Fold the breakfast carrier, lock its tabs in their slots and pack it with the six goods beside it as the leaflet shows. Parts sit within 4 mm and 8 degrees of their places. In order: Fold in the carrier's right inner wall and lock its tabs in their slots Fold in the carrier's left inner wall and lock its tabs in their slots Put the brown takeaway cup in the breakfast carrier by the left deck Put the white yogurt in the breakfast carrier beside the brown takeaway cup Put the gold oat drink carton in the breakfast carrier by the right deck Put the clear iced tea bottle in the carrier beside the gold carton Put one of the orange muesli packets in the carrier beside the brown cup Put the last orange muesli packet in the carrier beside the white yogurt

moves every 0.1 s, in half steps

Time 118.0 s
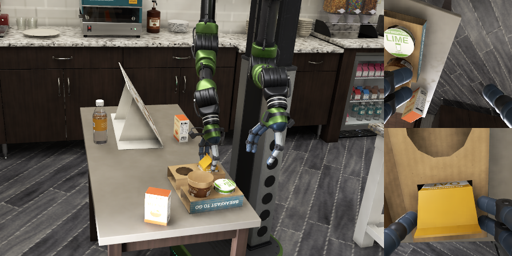C523 R529686616500600500466500594062t500460645i512539646m488539646e523600714 L563648558472595486547500412076t500547645i512454647m488454647e576607667

R500400504
R493374504
R471366505500504500500
R442376508502510499500
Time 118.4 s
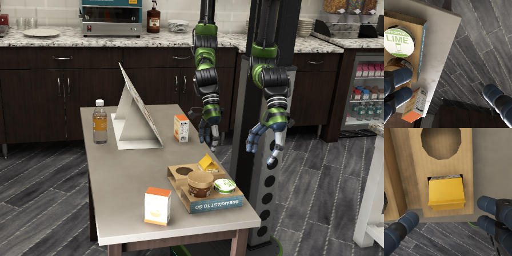C523 R527665617500600499468501595062t500460645i512539646m488539646e523602719 L564648558472595486547500412076t500547645i512454647m488454647e576607667

R406406512502516499500
R378434517502520499500
R362454524502522499500
R356462527502524499500
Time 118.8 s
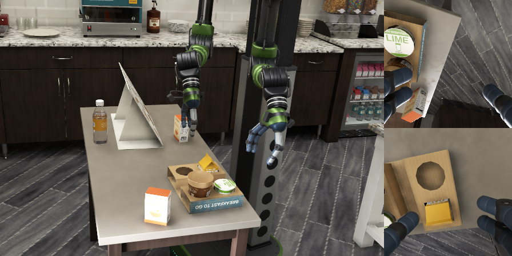C523 R506654619501600500479500598062t500460645i512539646m488539646e519603721 L563648558472595486547500412076t500547645i512454647m488454647e576607667

R357466536500524500500
R358466542501524502500
R359466551501524502500
R362466556501522502500
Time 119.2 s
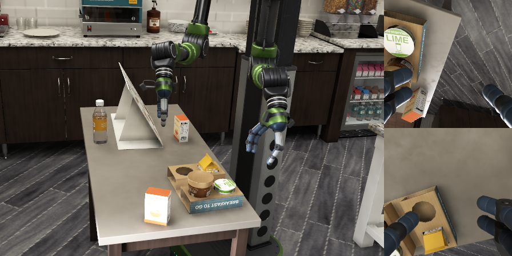C523 R482648626502600500493500600062t500460645i512539646m488539646e513603723 L563648558472595486547500412076t500547645i512454647m488454647e576607667

R367466565500522500500
R372468571500522500500
R375468576500524500500
R378468581501524502500
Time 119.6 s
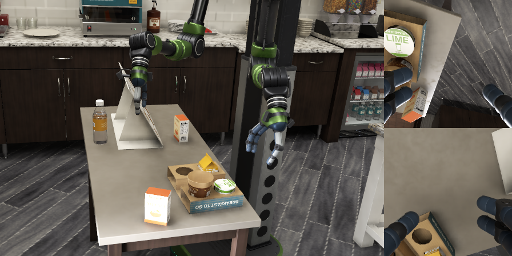C523 R460643637502600500506500600062t500460645i512539646m488539646e507603726 L563648558472595486547500412076t500547645i512454647m488454647e576607667

R382468588501524502500
R386466595501522502500
R393466603501522502500
R396464608501522502500
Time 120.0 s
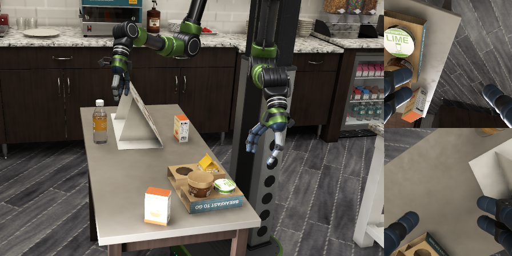C523 R440637653502600499519500598062t500460645i512539646m488539646e502603730 L563648558472595486547500412076t500547645i512454647m488454647e576607667

R403466613501522502500
R409466619501522502500
R416470624501522502500
R423484620501522502500
